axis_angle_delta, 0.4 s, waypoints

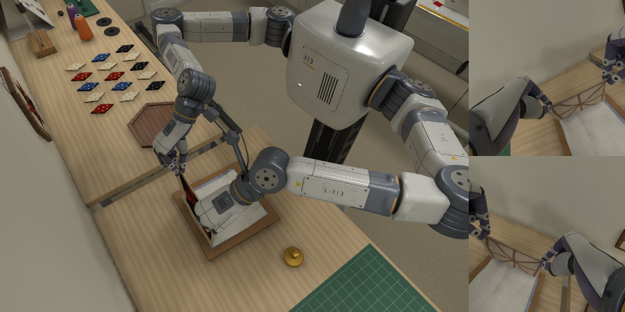R 588 -67 180, 9 29 -95, 99 -16 4, 0, tips 15 39 125, 17 52 126, 6 43 69, -10 41 61, -22 40 55. L 611 86 188, 0 -25 -97, -99 16 -4, 0, tips 15 -40 126, 16 -52 126, 6 -43 68, -10 -41 61, -22 -40 55. Base. Camera 776 359 859, -39 -44 -81, -75 67 0

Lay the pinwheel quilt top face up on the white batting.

right position: -1.5 0.3 -0.5; rotation: -0.12 -0.99 0.00 1.5; thumb: 0.1 0.8 -0.3; index: 0.1 -0.6 -0.2; middle: 0.0 0.0 0.0; ring: 0.0 0.0 0.1; little: 0.0 0.0 0.0
left position: -1.5 0.3 -0.5; rotation: -0.02 -1.00 0.01 1.9; gripper: 0.0; thumb: 0.1 -0.8 -0.3; index: 0.1 0.7 -0.2; middle: 0.0 0.0 0.0; ring: 0.0 0.0 0.0; little: 0.0 0.0 0.0
base: 0.0 0.0 0.0
